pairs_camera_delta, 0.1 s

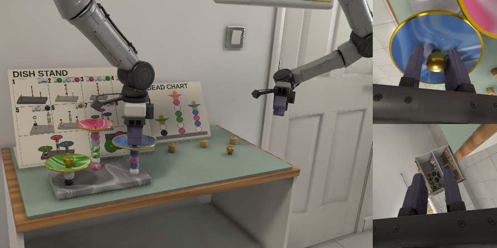R 333 -55 1386, -28 66 -70, 8 74 66, 26. L -138 37 1038, -5 96 29, -11 -30 95, 33. Base. Camera 1304, 5 -96 -29

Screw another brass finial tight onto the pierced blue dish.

R: position x=+0 y=+0 z=+0 | L: position x=+0 y=+0 z=+1 rotation rx=+0.2 ry=-1.9 rz=-0.5 grip=-33 | base forward=+0 left=+0 turn_left=+0.0
